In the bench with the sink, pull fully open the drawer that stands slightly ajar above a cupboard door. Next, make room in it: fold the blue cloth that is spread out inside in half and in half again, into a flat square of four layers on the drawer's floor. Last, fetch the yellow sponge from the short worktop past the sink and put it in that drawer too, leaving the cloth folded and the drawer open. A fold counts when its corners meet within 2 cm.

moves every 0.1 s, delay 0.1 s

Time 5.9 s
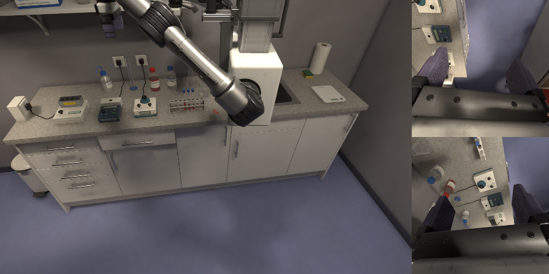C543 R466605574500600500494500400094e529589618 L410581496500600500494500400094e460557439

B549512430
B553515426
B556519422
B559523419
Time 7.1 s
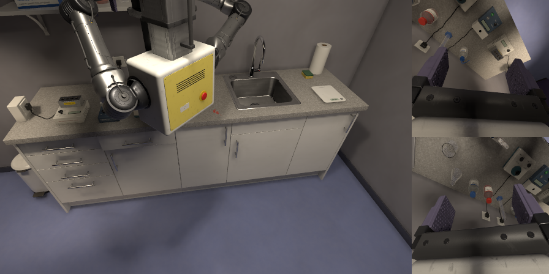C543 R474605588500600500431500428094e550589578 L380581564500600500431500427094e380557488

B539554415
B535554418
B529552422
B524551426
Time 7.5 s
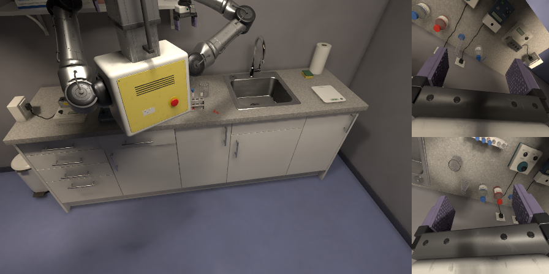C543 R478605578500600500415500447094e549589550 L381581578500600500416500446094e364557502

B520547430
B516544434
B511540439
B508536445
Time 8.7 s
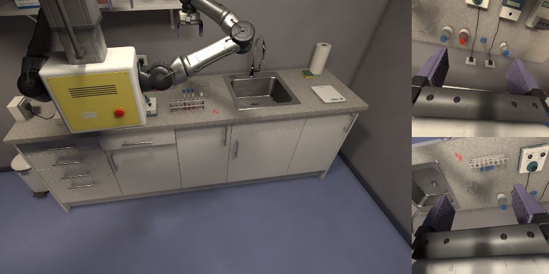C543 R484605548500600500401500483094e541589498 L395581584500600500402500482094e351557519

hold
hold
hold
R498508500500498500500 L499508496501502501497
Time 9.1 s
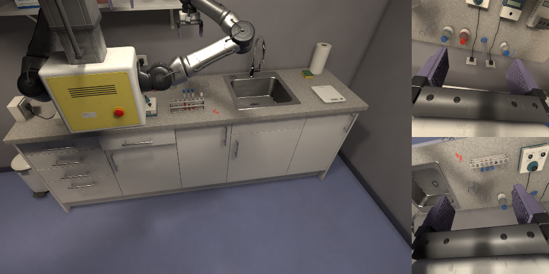C543 R484605548500600500401500483094e541589498 L395581584500600500402500482094e351557519

R496518501500496500493e502513506 L497518492502504502491
R493532501499493499500e503521509 L494530486503507504500
R491541501499492499487e503525510 L493538482503509505489
R490546501499490499500e502520507 L493544480504511506500
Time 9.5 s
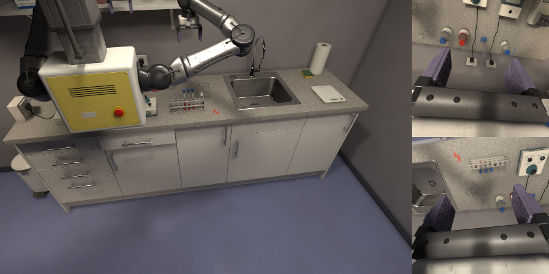C543 R483612548501600500403501478089e542593500 L394588581497600503401497488085e344554518

R490547501499490499495 L492545479504511506494
R490549502499490499500 L492546479504511506500e482495494
R490549502499490499495 L492545479504511506494e487495495
R490549502499489499500 L493546479504511506500e491497496
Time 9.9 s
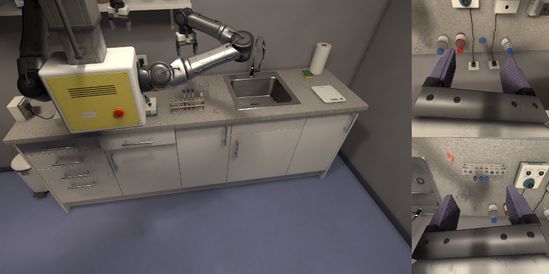C543 R479631549503600498407502464076e542600502 L390607573489599510401489503073e335552515

R490548501499489498495 L492546479504511506493e494499498
R489548501500489499500e496511514 L492546479504511506500e498500499
R489548501500489499494e495514516 L493545479504511506494e502500500
R490549501499489499500e493513517 L493545478504512506500e506501502
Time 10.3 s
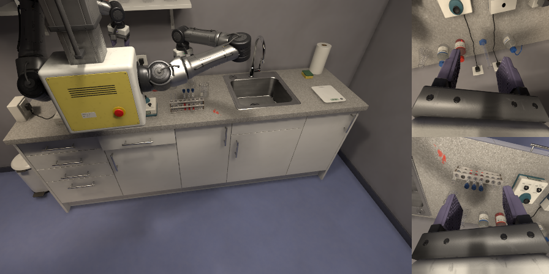C543 R474651550505600498413504450066e541603507 L387626564483597518404479518059e332551514

R490548500499489499494e492510519 L493546479505512506494e510501503
R489548498499489499500e490511520 L493546479505511506500e515503504
R489548496499488499493e490516521 L493546479504511506493e521505505
R489548494499487498500 L493545479504511506500e523508508
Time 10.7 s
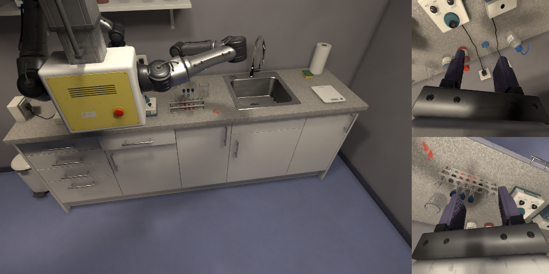C543 R469674549508600497424504435050e536610517 L384647554477593529411468533043e339552515

R488547492499487498493 L492545479504511506495e516517516
R488546489499486498500e486519521 L493546479504511506500e508528524
R488545485499485499500e487526518 L493546479504511506500e500541531
R488544480499484499500 L493546478505511506500e500546531
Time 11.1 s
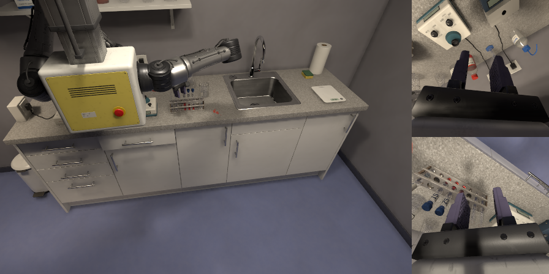C543 R465692546511599497436505423040e532614524 L381664547475590537419460543035e343558521

R487542477499484498500e485527517 L493545479505511506500e498554531
R487539473499483498500e485530514 L494545480504511506500e495562531
R488535468498482498500 L494545479504511506500e493570528
R488530463498482498500 L494546479505512506500e492576523
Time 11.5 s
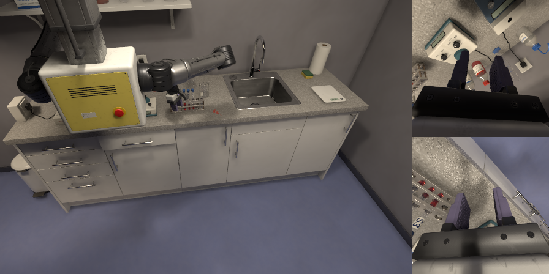C543 R460709537514599498456505410040e526626531 L379683538474585546431450552035e342580534

R489525460498482498500e485532507 L494546479505512506500e490579517
R489521457498482498500e484535504 L493546479505511507500e489580511
R489520455498482498500e485538501 L493546478504511507500e492577503
R489519455499482498500e482539500 L494546478504511506500e501567498
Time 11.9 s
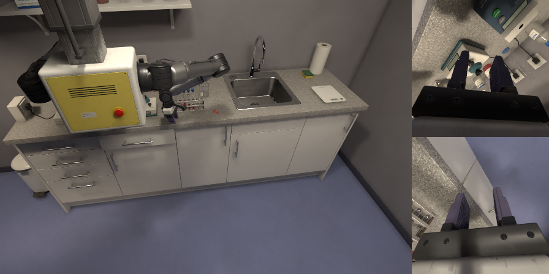C543 R455720521518598499481503402040e519639535 L376701530475579556445441559035e338612541

R490518457499483498500e479537501 L493545479505511506500e503561493
R492515462498485498500e480533500 L494545479505511506500e501560489
R493512469498487498500e486532494 L494546479504511506500e490565483
R495509478499491499500e491525492 L495546479504511506500e476570474
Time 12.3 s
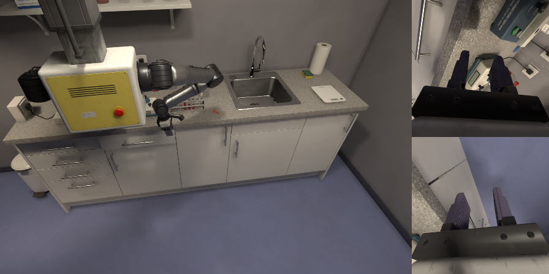C543 R451728504521598502505501400040e511654535 L373720521478573565460433562035e338639539

R496506485500494500500 L494546478504511506500e467571466
R498503493500497500500 L493545478505511506500e467565461
R499501498 L493544480505511506500e473555459
L495539482504510505500e479543463
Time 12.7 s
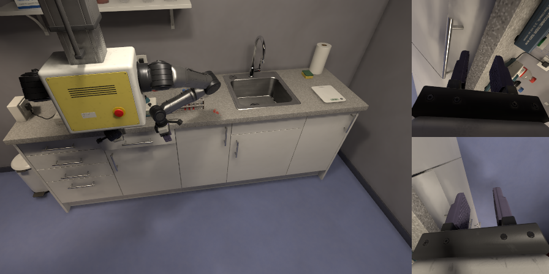C543 R449730497521598504515500401040e508661533 L370742511483566573478425562035e325672522

L496533485503509504500e485532469
L497524489502507503500e488523475
L498516493501504502500e489516481
L499508497501502501500e493509489
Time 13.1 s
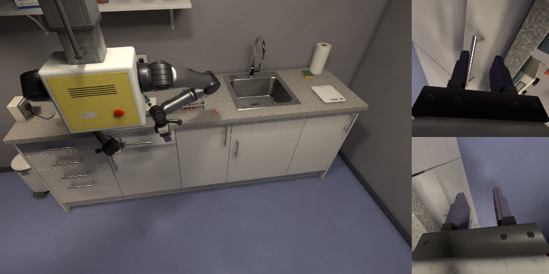C543 R449730497521598503515500401040e508661533 L369753505487562577489422561035e320681513

hold
L500500500
hold
L501501501
L506503505e499503496
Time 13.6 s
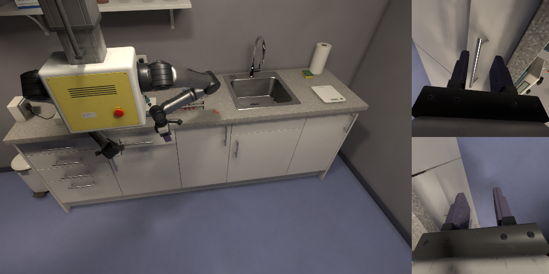C543 R449730497521598503515500401040e508661533 L369755504488561578491421561035e319684510

L513506510e498507491
L521511516e501512487
L526514520e505515485
L526515522e506515483
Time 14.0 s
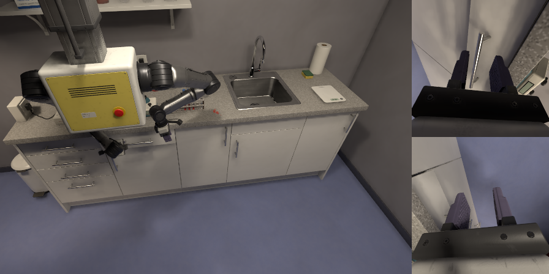C543 R449731497521598503515500401040e508661533 L375759509488561578491421561035e320688505

L522514521e505514482
L515514519e503512484
L508513517e501509488
L503513517e501505494
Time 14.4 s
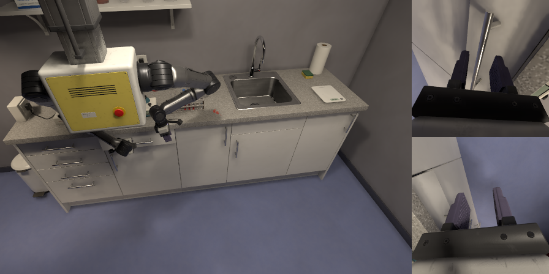C543 R449730497521598503515500401040e508661533 L383765518488561578491421561035e322693499

R500500500 L499513517e502501499
L499511515
L499508511
L499505505
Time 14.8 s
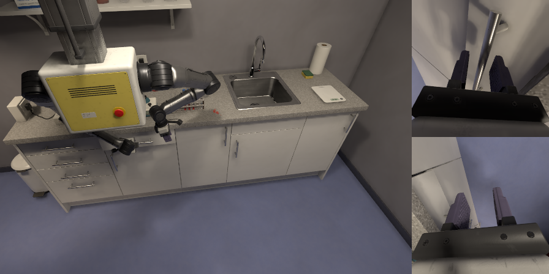C543 R449730497521598504515500401040e508661533 L383769524488561578491421561035e323694498

L499502502
L500500500
hold
hold
L500500500
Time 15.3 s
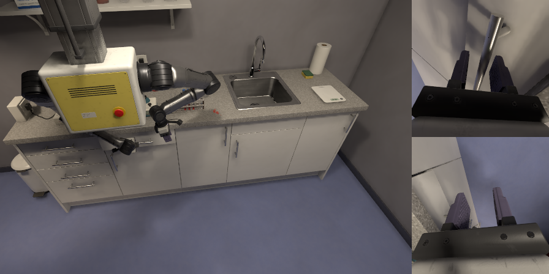C543 R449730497521598503515500401040e508661533 L383770525488561578491421561035e323694498

L500500500499500500464
hold
hold
hold
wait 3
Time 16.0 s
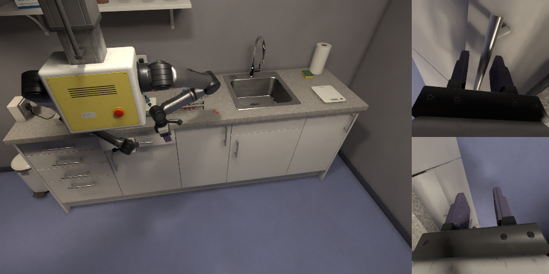C543 R449730497521598503515500401040e508661533 L383770525488562578491422561035e323694498

hold
hold
hold
hold
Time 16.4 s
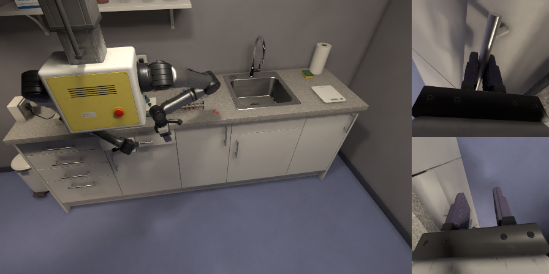C543 R449730497521598504515500401040e508661533 L383770526488562578491421561012e323694499

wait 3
L501501494
L502501486
L504501471
L507501454
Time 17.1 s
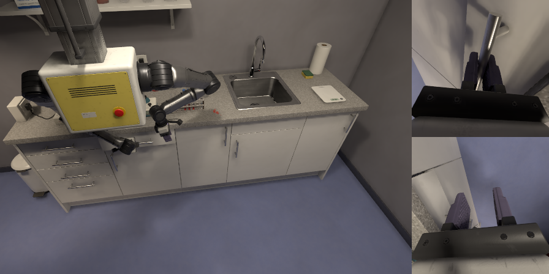C543 R449730497521598504515500401040e508661533 L383770524488562578491421561012e323694498

L508501443
L509501439
L509501439
L508501439
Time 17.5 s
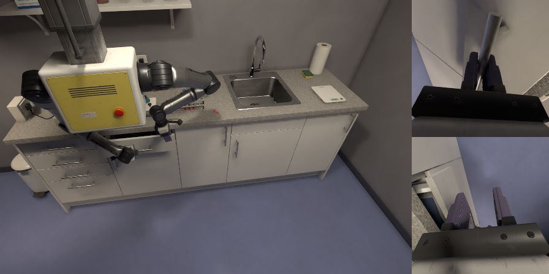C543 R449730497521598503515500401040e508661533 L386770503488561578491421561012e325701485

L508501438
L508502438
L508502438
L508502439
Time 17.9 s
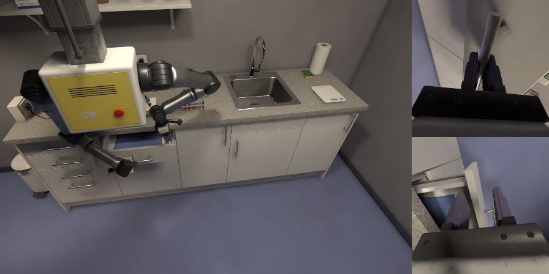C543 R449730497521598504515500401040e508661533 L390770479488561578491421560012e329707471

L508502438
L508502438
L508502438
L508502438
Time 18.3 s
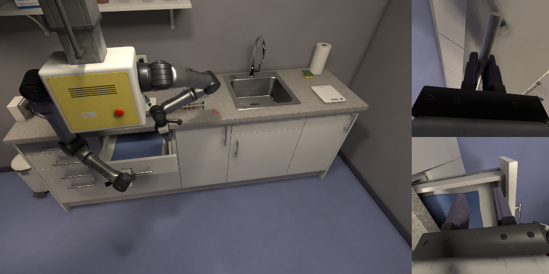C543 R449730497521598504515500401040e508661533 L393770456488561578491421560012e334710455

L508502439
L507502440
L507501445
L505501452
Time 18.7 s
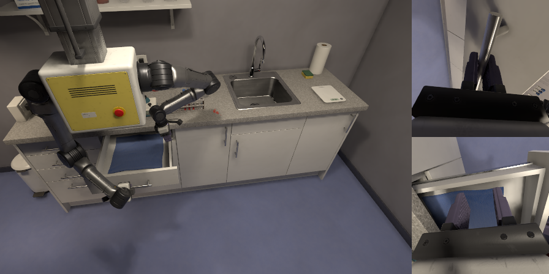C543 R449730497521598503515500401040e508661533 L396770436488561578491421560012e339711442

L504501463
L502501473
L501501484
L499501491
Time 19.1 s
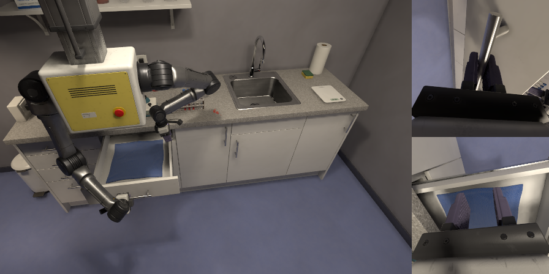C543 R449730497521598503515500401040e508661533 L399770421488561578491421561012e344709430

hold
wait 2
L499501496
L499501494
L499501492
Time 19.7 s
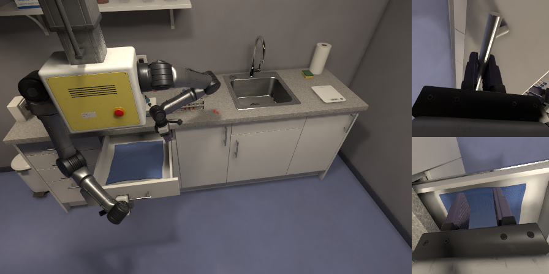C543 R449730497521598504515500401040e508661533 L399770419488561578491421561011e345709429

L500501490
L500501490
L500501490e499497490
L499501491e498497490
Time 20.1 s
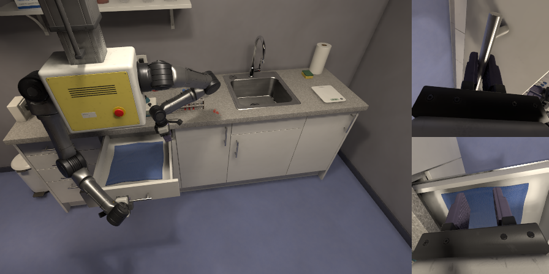C543 R449730497521598504515500401040e508661533 L399770417488561578491421561012e346708426

L499501491e499497491
L499501491e500498492
L500501491e500498492
L500501491e500498491
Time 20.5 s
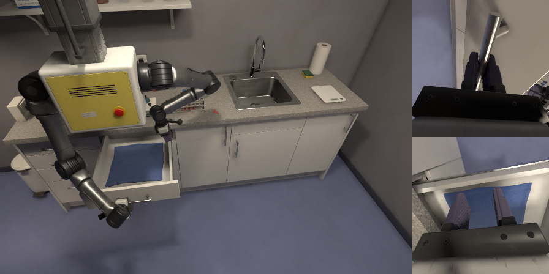C543 R449730497521598504515500401040e508661533 L399770415488561578491421561012e346707424

L500501490
L500501488
L500500497499500500500
hold
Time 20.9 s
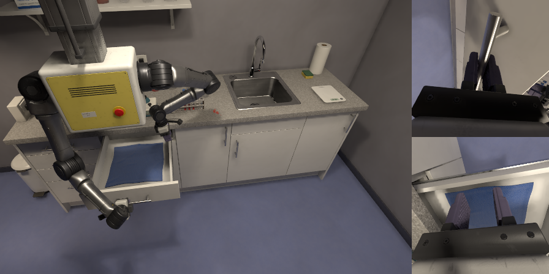C543 R449730498521598504515501401040e508661533 L400770414488561578491421560012e346707422

hold
hold
hold
hold
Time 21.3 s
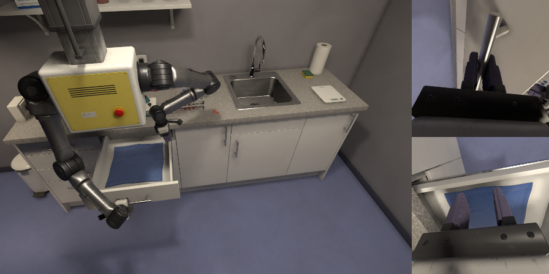C543 R449730497521598504515500401040e508661533 L400770414488561578491421561012e346707422

L500500499500500500500
hold
hold
hold
L500500499500500500524
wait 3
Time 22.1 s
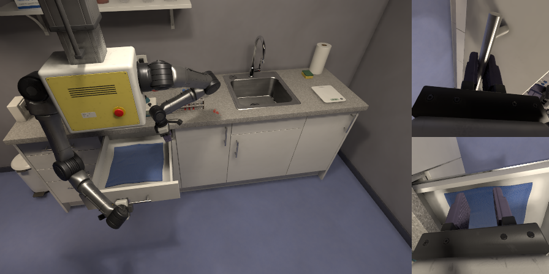C543 R449730497521598504515500401040e508661533 L400770414488561578491421561012e346707422

hold
hold
hold
hold
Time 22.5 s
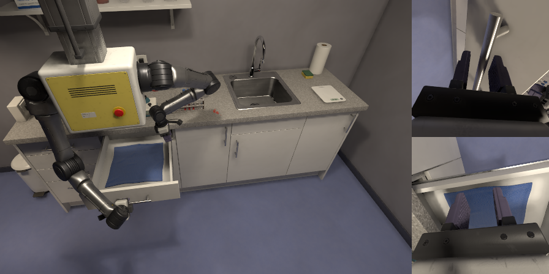C543 R449730497521598503515500401040e508661533 L400770414488561578491421561036e346707422

L500499499
R499501500 L501495492499500500500e497498492
R499502500 L500488484e493495483
R498503499 L497478478496500500500e484493477
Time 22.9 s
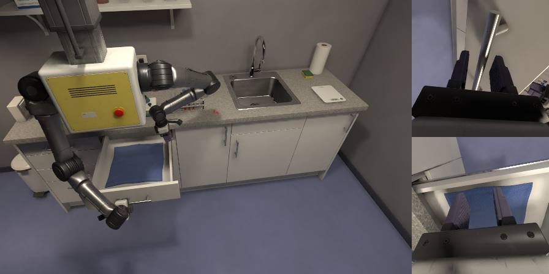C543 R449731497521598504515500401040e508661533 L400769412488562578491422561036e345707421

R498504498 L493469479493499500500e474491476
R496505499 L487463488488499501500e459489477
R496506499 L480460498484499501500e449486477
R496507500 L474462508481498502500e445481476
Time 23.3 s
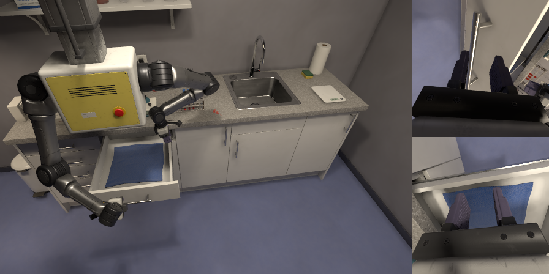C543 R448732496521598503515500401040e506663533 L396756405487572568491430571036e335703412

R496508500 L472466514481498502500e449476475
R495508499 L471473521481498501500e455474477
R494509499 L469479528481498501500e460478487
R494510499 L467487535482498502500
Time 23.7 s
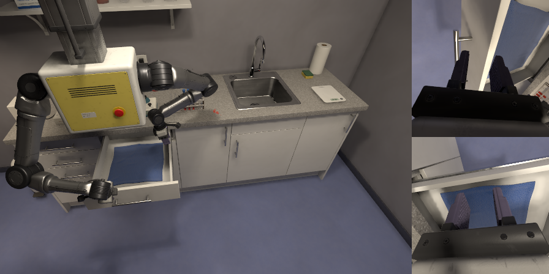C543 R446736496521598503515500401040e503666533 L383742413483589542489456589036e310692401

R495509500 L468493539483498502500
R495509499 L471497541483498501500
R495509499 L473499541484498501500
R495508499 L475502544488499501500
